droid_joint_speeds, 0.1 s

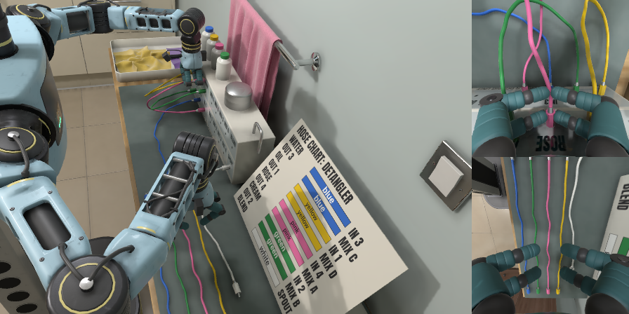R joints 76 75 -78 131 86 -91 55, 363 -261 907, 0 0 -100, 100 0 0, 24, tips 19 -20 109, 19 20 109, -19 20 109, -19 -20 109. L joints 65 53 -61 94 76 -99 -57, 504 286 900, 1 0 -100, 5 100 0, 0, tips 19 8 109, 19 -8 109, -19 -11 108, -19 12 108. Torso joints 657. Base. Camera 225 -723 1590, 31 65 -69, 93 -34 10

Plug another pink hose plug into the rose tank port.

[0.00, 0.03, 0.01, 0.05, 0.00, 0.00, 0.02, 0.78, 0.000, 0.000, 0.000, 0.000, 0.000, 0.000, 0.000, 0.000, 0.000, 0.000, 0.000, 0.000, -0.01, 0.03, 0.01, 0.06, 0.01, 0.00, 0.02, 1.00, 0.000, 0.000, 0.000, 0.000, 0.000, 0.000, 0.000, 0.000, 0.000, 0.000, 0.000, 0.000, 0.000, 0.000, 0.000, 0.00]
